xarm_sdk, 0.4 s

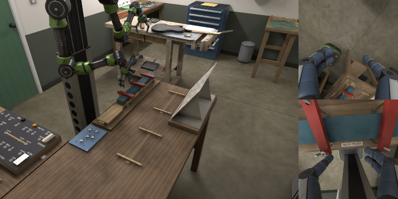R 326 39 980, -1 -2 -100, 2 -100 2, 77, tips 0 -46 146, 12 48 147, -12 48 147. L 79 700 1147, 0 0 -100, 87 50 0, 71, tips 0 45 145, 12 -43 146, -12 -44 146. Base. Camera 1129 -1087 1787, -39 72 -57, 88 48 2
right.set_servo_cartesian([325.8, 39.2, 980.3, 179.1, 0.6, 1.1])
right.set_gripper_position(517)
right.move_thumb(0.0, -45.8, 145.8)
right.move_index(11.5, 47.7, 146.8)
right.move_middle(-11.5, 48.4, 146.6)
left.set_servo_cartesian([78.9, 700.0, 1147.5, -179.9, -0.2, 119.9])
left.set_gripper_position(482)
left.move_thumb(0.0, 45.1, 145.4)
left.move_index(11.5, -43.1, 146.2)
left.move_middle(-11.5, -43.8, 146.3)
base.move(0.0, 0.0, 0.0)

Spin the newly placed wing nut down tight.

right.set_servo_cartesian([326.4, 40.8, 982.3, 179.1, 0.5, 0.9])
right.set_gripper_position(541)
right.move_thumb(0.0, -49.0, 145.4)
right.move_index(11.5, 47.0, 146.2)
right.move_middle(-11.5, 48.3, 146.7)
left.set_servo_cartesian([78.3, 700.5, 1147.3, -179.9, -0.2, 119.9])
left.move_thumb(0.0, 45.6, 144.9)
left.move_index(11.5, -43.5, 146.2)
left.move_middle(-11.5, -43.4, 146.2)
base.move(-0.2, 0.1, 0.0)
